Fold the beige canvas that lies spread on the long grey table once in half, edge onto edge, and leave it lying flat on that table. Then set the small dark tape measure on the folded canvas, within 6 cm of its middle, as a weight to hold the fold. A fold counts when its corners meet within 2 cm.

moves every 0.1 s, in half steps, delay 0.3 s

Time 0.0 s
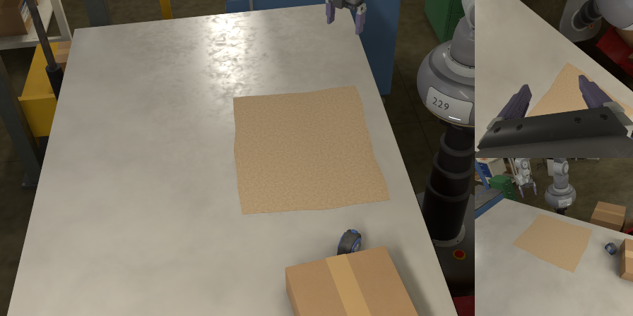C544 R561774666500600500575500433094e627665650

hold
R494502499500504500500
R482506496500510502500
R467512490499520504500
R454516487501528504500
R440520484501534506500
R430524482500540508500
R422526480500544508500
R421528478500546508500
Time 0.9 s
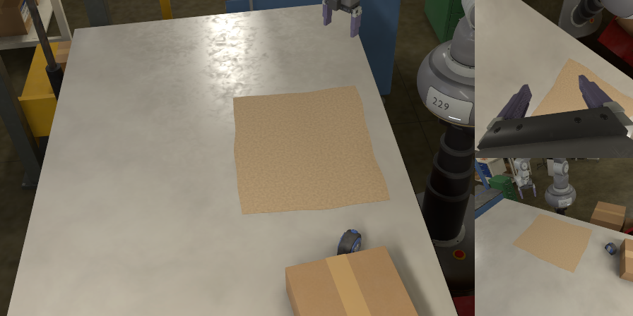C544 R556776664499600500568501427094e623666650

R419528477500546508500
R419528479500548510500
R419528479500548510500
R419528479500548510500
R419528479500548510500
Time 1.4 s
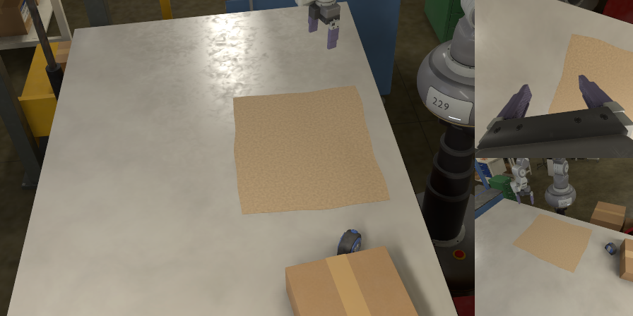C544 R541781660494600501543503410094e611672647

R419528479500548510500
R418528481502548511500
R419528479500546510500
R419528479502546511500
R421528480500546510500
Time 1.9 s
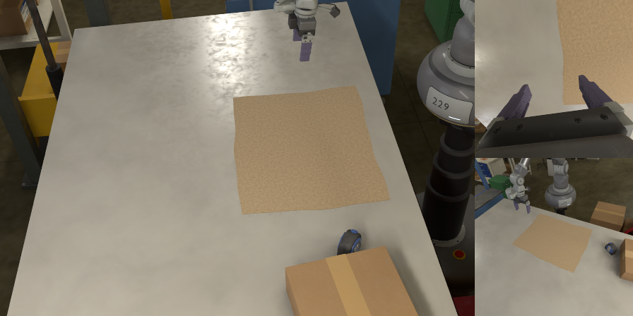C544 R525787656489599504510505401094e599680642

R422528480500548510500
R424528481500548508500
R424530481500548510500
R428530484502548509500
R424538481500544510500
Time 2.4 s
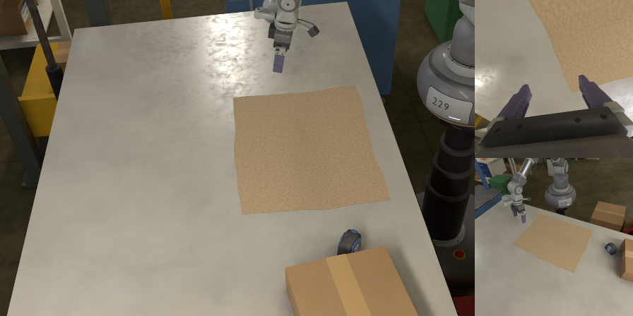C544 R508793652485599508476504403094e588691635

R419546479500538508500
R415556478500532508500
R419562479501526506500
R428560482501522506500
R440556484499518504500
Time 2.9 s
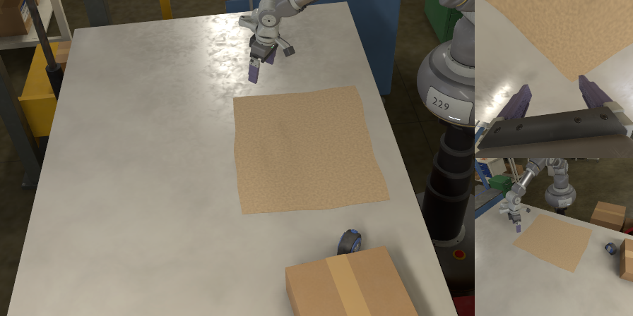C544 R494799649484598513448503414094e578707629

R452546487499514504500
R463538492499512504500
R475524494
hold
hold
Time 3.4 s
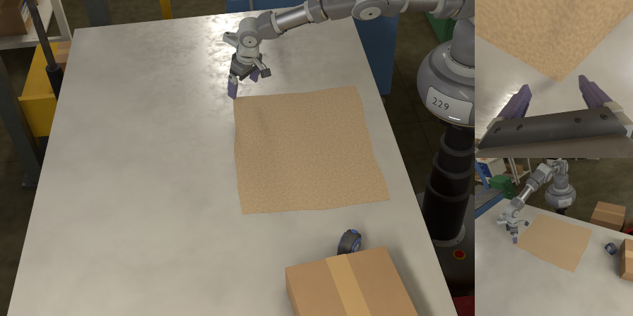C544 R478812645483597516433501426094e569731630

hold
hold
R500500500
R500504500
R502508500
R502512502
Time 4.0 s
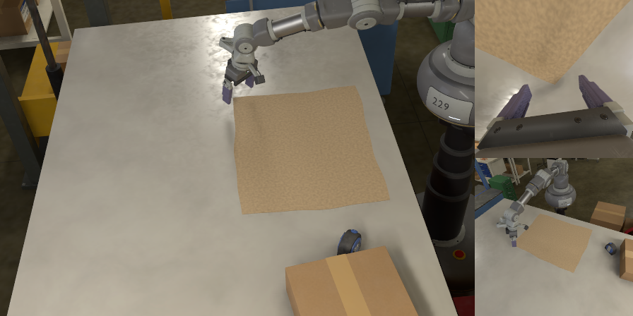C544 R475815644483597516431500428094e568737631

R502512502
R500512502500498500500
R500510502
R500510502
R502510502502498500500
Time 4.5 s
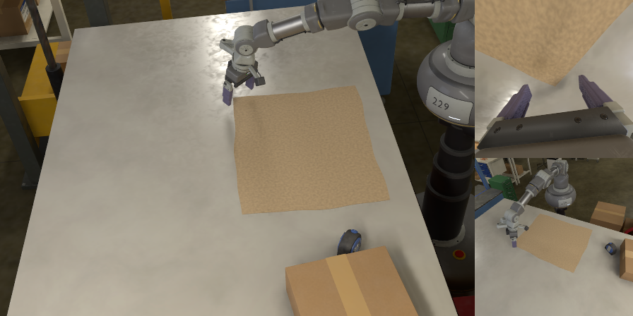C544 R475816644482597516431500428094e567738631

R502512502
R502512502
R500512502500498500500
R500510502
R500510500
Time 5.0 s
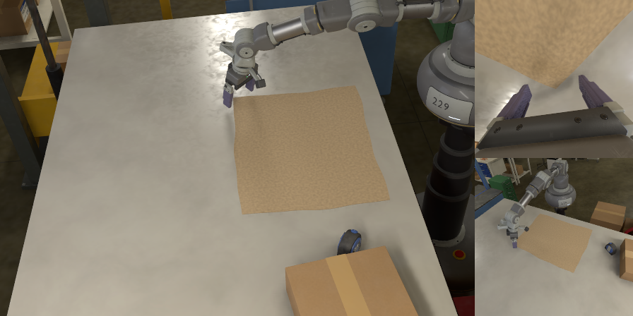C544 R475819645482597517432500427094e567740632

R502508500
R502508500
R502508500
R500506500
R500506500
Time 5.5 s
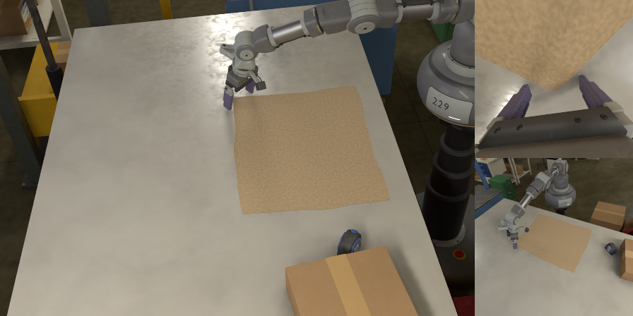C544 R475821645482597517433500426094e567741632

R500508500
R500500500
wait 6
R500498500500500500484
hold
hold
hold
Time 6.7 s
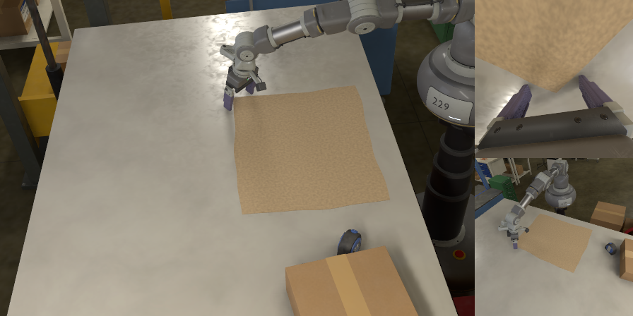C544 R475822645482597516433500426094e567742632

hold
hold
R502500500500500500490
hold
hold
hold
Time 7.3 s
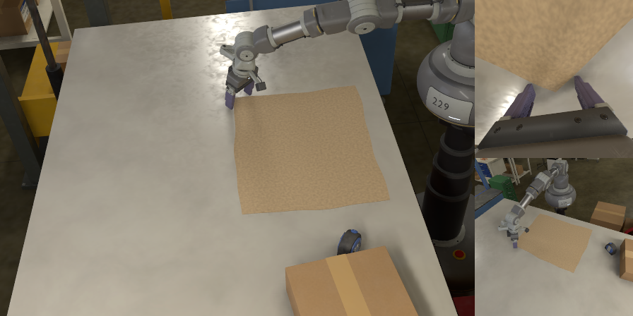C544 R475822645482597516433500426069e567742632

R500500500500500500492
hold
hold
hold
R500498500500500500490
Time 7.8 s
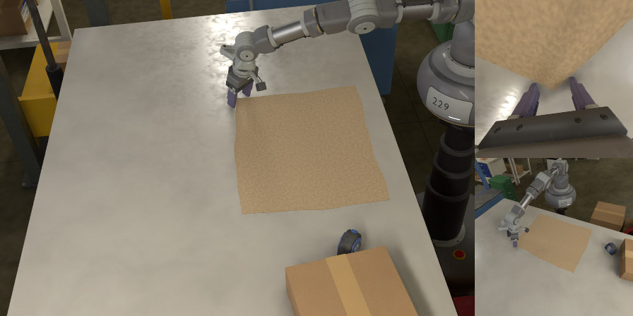C544 R475822645482597516433500426060e567741632

hold
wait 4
R502496500500500500490
R502492500500500500490
R500490500500500500490
hold
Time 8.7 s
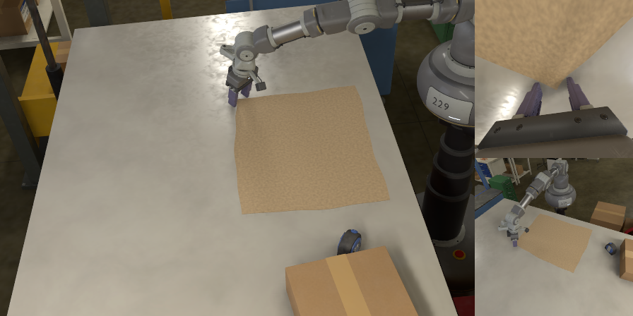C544 R475822645482597516433500426050e567742632

R500496500500500500490
R502500500500500500490
R502500500500500500490
R500500500500500500490
R500498500500500500490
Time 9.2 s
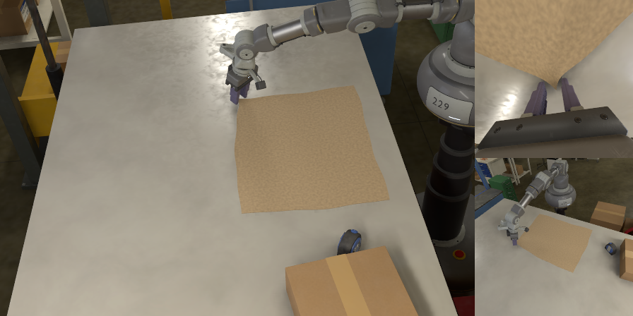C544 R475821645482597516433500426031e567741632

R500498500500500500490
R500498500500500500494
R500500500500500500495
R500500500500500500495
hold
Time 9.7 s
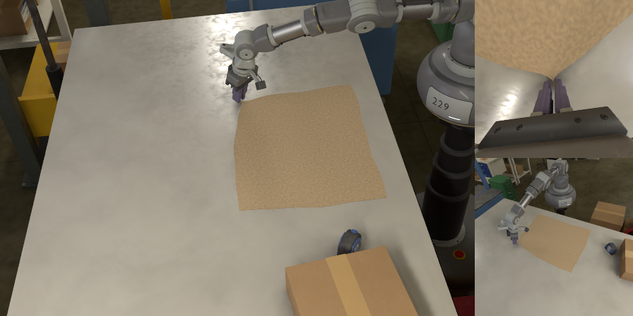C544 R475821645482597516433500426011e567741632

hold
hold
R502496500
R500486498502494502500
R499472494501486506500
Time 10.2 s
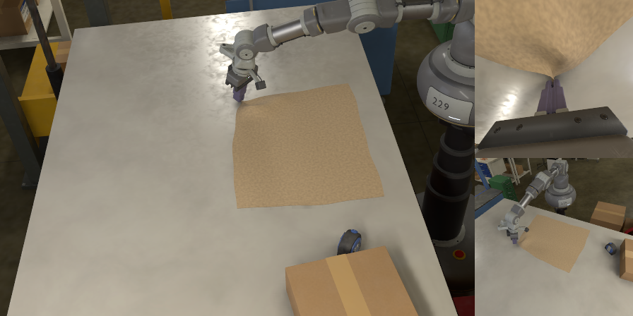C544 R475821645482597516433500426002e567741632

R499454487500478508500
R498438481499470512500
R498426471501464513500
R498416463503460515500
R500412453505456515500
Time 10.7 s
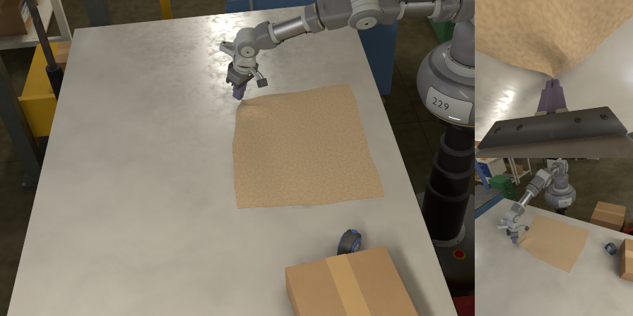C544 R475817644479597515437499422002e568736631

R500410447504454517500
R499414440506454518500
R499418432506454518500
R498422426507454516500
R499426422509456516500
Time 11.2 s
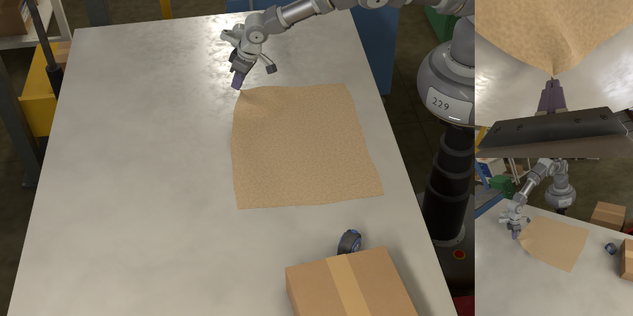C544 R474801637465593510462495408002e574717627

R501432416509456516500
R500440410510456519500
R501448406512456519500
R499454403512456517500
R500462400514456518500
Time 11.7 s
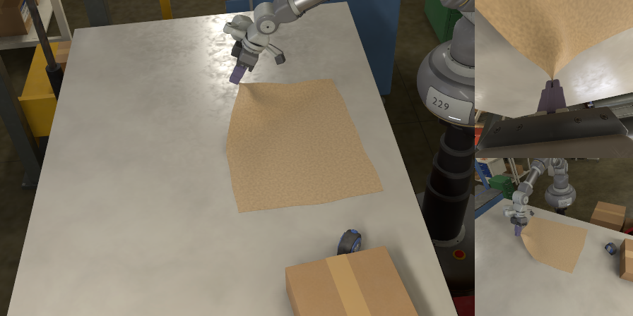C544 R474787623454589502490497401002e581704624

R501468398514456518500
R504476394516456518500
R503484396516456518500
R503494396518458519500
R502502402518460519500
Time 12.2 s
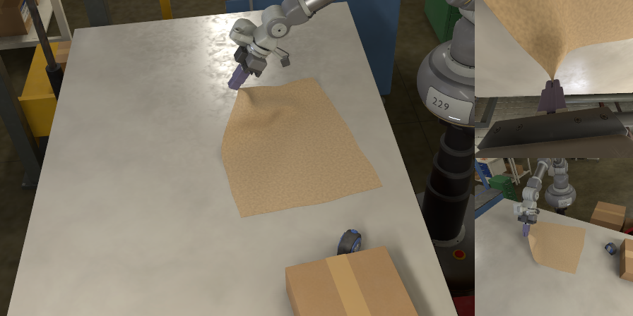C544 R474776602443582493524508403002e586699620

R502508408517464516500
R502510418515468514500
R503512431514472511500
R503514443512478511500
R502512455510482509500
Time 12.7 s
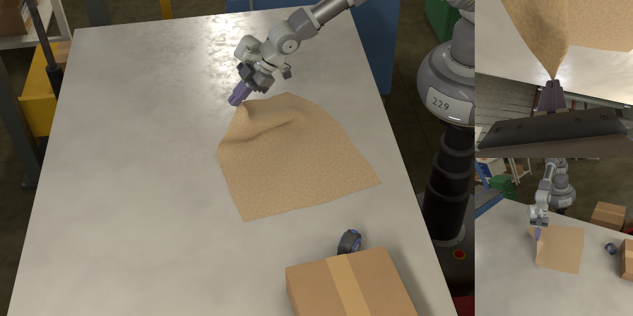C544 R474775581436576486548525416002e588701613

R501510467506486508500
R500506482
R500502490502496502500
hold
hold
